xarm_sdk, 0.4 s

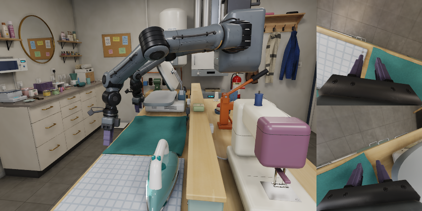R 605 -253 70, 9 -40 -91, -14 -91 39, 40. L 600 311 67, 12 13 -98, 14 -98 -12, 36. Base. Camera 210 1111 452, 17 -95 -25, -99 -17 -3
right.set_servo_cartesian([604.6, -252.7, 69.7, 156.9, -7.8, -5.7])
right.set_gripper_position(358)
left.set_servo_cartesian([599.9, 311.0, 67.0, -173.2, -8.1, 6.9])
left.set_gripper_position(323)
base.move(0.0, 0.0, 0.0)

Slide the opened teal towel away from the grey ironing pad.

right.set_servo_cartesian([602.5, -247.2, 77.7, 160.6, -13.9, -21.1])
right.set_gripper_position(385)
left.set_servo_cartesian([598.7, 303.1, 75.3, -176.7, -8.5, 23.6])
left.set_gripper_position(359)
base.move(0.0, 0.2, 0.0)
